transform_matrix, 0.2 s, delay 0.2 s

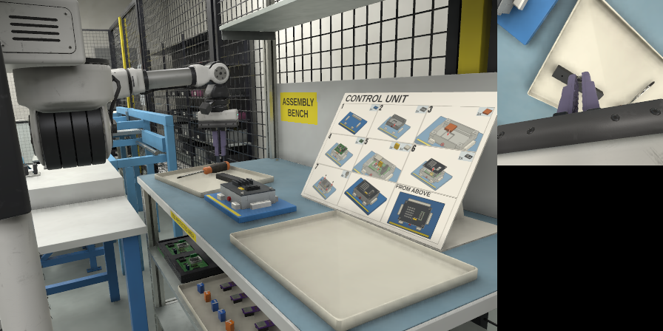R 729 274 961, 0 1 -100, -68 74 0, 8. Base. Camera 48 -628 1145, 65 74 -20, 75 -66 -5
matrix: -0.737 -0.676 0.002 0.729 -0.676 0.737 0.008 0.274 -0.007 0.004 -1.000 0.961; gripper: 0.008
base: 0.000 0.000 0.000

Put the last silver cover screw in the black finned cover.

matrix: 0.006 -1.000 -0.004 0.675 -1.000 -0.006 -0.001 0.200 0.001 0.004 -1.000 0.972; gripper: 0.000
